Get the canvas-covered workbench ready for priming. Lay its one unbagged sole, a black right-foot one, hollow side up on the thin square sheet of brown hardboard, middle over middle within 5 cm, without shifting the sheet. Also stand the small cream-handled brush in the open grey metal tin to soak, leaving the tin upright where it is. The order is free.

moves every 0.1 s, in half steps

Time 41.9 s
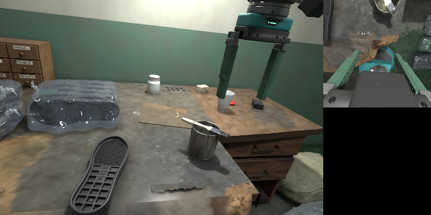C524 R543530336500600500599500517080e561466279

R503498500500500500460
R500504506500498500460
R497510513500492500460
R490522529500484500462
R484532548500474500500
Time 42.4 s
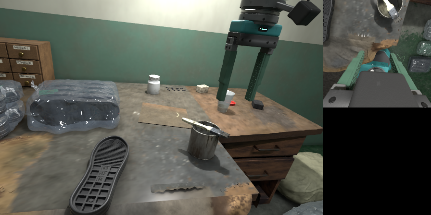C524 R541533340501600499597500526054e560467282

R481542563501466501500
R478550574501462501500
R475556577500458500500
R474556578501458501500
R475556579503458503500
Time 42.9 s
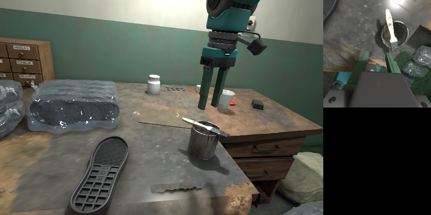C524 R534548361500600498581501559038e555475303

R475554579504458501500
R476550572503460500500
R477546565503464500500
R483534552503472503500
R491520535503482503500
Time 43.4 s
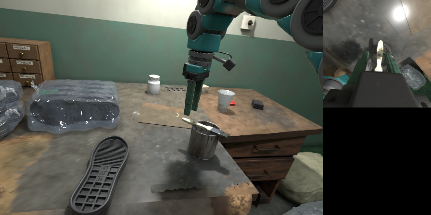C524 R528560379500600499558501582038e548485321

R495506517503490500500
R499502504
hold
R503500500501500501500
hold
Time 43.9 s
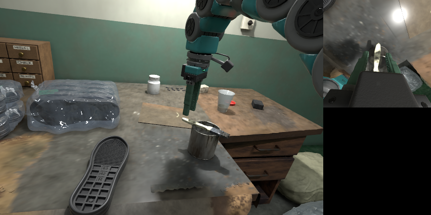C524 R528561380500600500555500583038e548486323

R501504501
R501512501
R501526501
R500540500
R501540499
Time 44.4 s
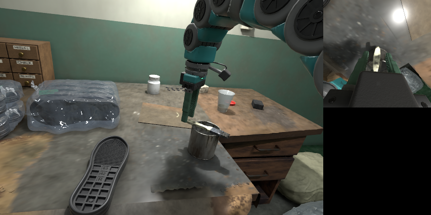C524 R528567380500600500555500583038e548488323

R503528500
R503514500
hold
R501498499
R501498499500500500462
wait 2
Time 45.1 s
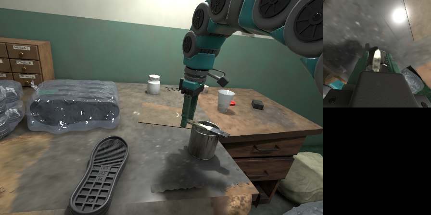C524 R528572380500600500555500583038e548490324

hold
hold
hold
hold
hold
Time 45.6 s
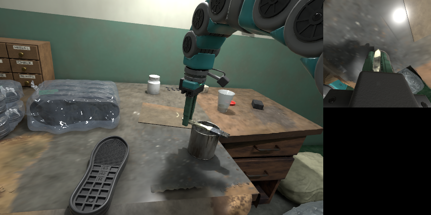C524 R528572380500600500555500583015e548490324

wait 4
R503496500
hold
R503496497
hold
hold
R500498500501500501500
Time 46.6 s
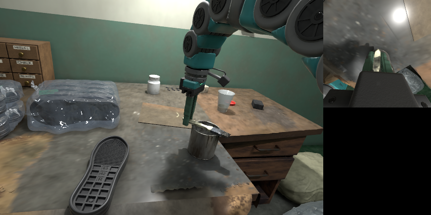C524 R528571380500600500555500583015e548489324

R500490500503500505500
R500478500505500510500
R497460503511500518500
R495448506517500526500
R495442509522500533500
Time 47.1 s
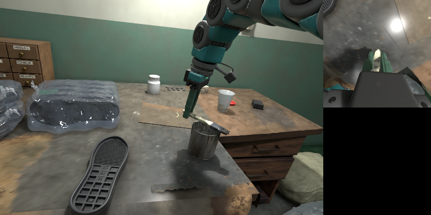C524 R527564381487599508555500583015e556485318

R491442510523500537500
R487442515525502538500
R488450516525500538500
R490458515525500535500
R492466512522500530500
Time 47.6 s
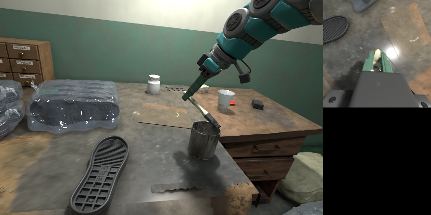C524 R524550386456585530556500583015e577483308

R493478507513500522500
R496484504509500514500
R499492501505500507500
hold
hold
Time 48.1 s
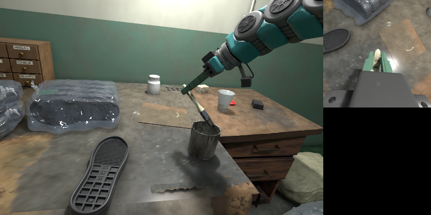C524 R522546387447577536556500583015e584485305

hold
R504502498503500503500
R507508495505500507500
R512522492508500515500
R515534489512500519500
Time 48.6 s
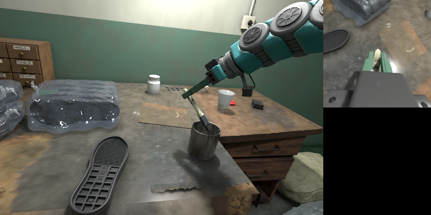C524 R524549386442572539556500583015e589489304

R520538486512500519500
R523544483511500515500
R522548485508500512500
R520542486505500510500
R515530489
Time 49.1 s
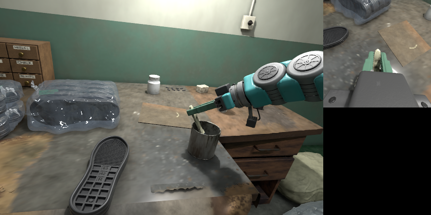C524 R529561383433559545556500583015e606503300

R509518492501498501517
R504508496
R501502499500500500500
hold
R500498497
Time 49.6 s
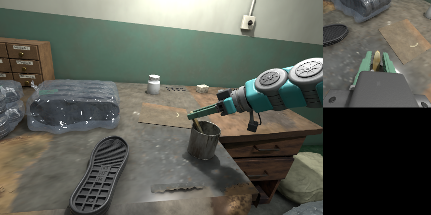C524 R530564382433558545556500583029e608506300

hold
hold
hold
hold
Re510516501
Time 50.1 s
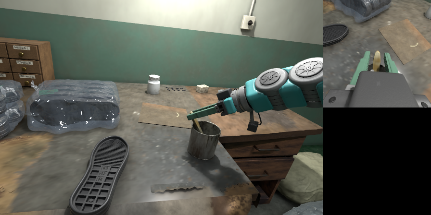C524 R530564382433558545556500583032e608506300

hold
Re513522501
Re514526502
R501492499499500499500
R501482499497500495500
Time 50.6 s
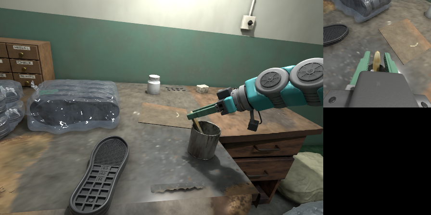C524 R530563382433560545556500583032e611510300

R500462497491502486500
R497438495487504478500
R472438478486510480500
R441454461489522485500
R422476449491528489500
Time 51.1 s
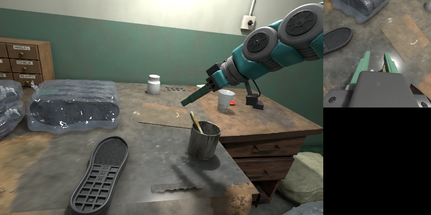C524 R521551376449574544565500576032e593489295

R419486447492530491500
R419490447493530493500
R420496445491530495500
R420496445491530495500
R417496445491530495500
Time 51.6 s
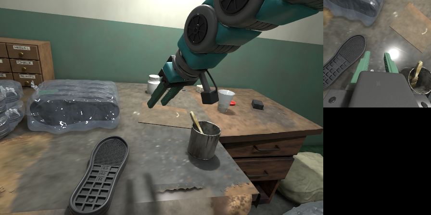C524 R501549363467580550583499556032e557476278

R416504447493530496500
R418516448491530498500
R422530449489528498500
R423540451491526498500
R432556453491524498500
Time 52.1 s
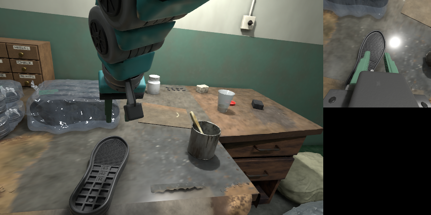C524 R477557347486585550596499528032e525481265

R438570458492522501500
R445570465493520502500
R456566469494516500500
R466552475494512500500
R478534483496508502500
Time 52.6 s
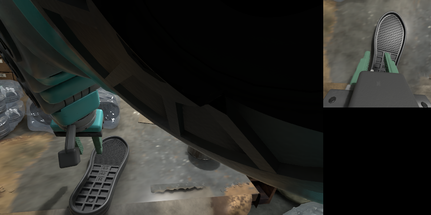C524 R464575339495588547599499512032e506493261

R491516492
hold
hold
R500498500
hold
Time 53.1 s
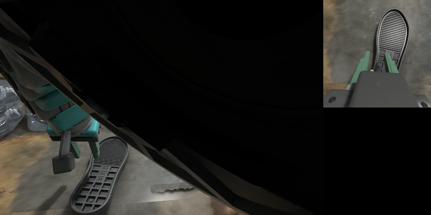C524 R463576338495588547599500512032e504494261

hold
R501498501
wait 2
R500500500
R500506503
R499516507
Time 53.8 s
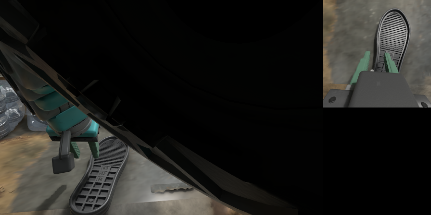C524 R463577339495588547599500512032e504495261

R498528511
R497538513
R498534509500500500500
R499524504
R500514500
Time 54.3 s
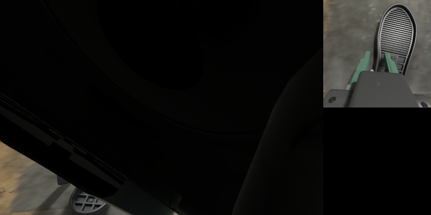C524 R462585341495588547599500512032e501499264

R501506499
R501500499
hold
R500498500500500500468
hold
hold
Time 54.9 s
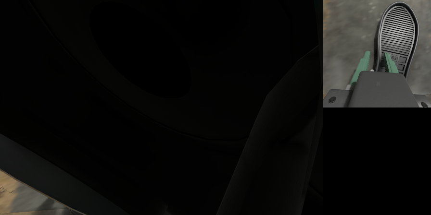C524 R462586341495588547599500512029e500499265

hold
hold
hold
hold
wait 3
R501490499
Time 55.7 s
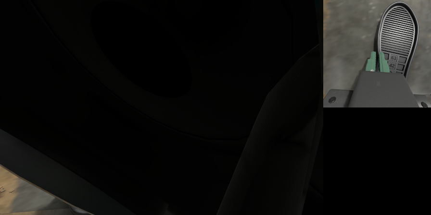C524 R462586341495588547599500512006e500499265

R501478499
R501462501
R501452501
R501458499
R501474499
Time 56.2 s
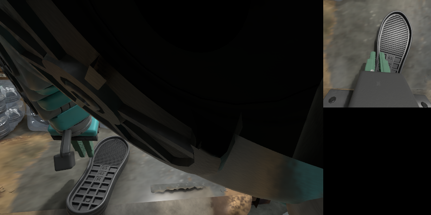C524 R462578341495588547599500512008e503495264

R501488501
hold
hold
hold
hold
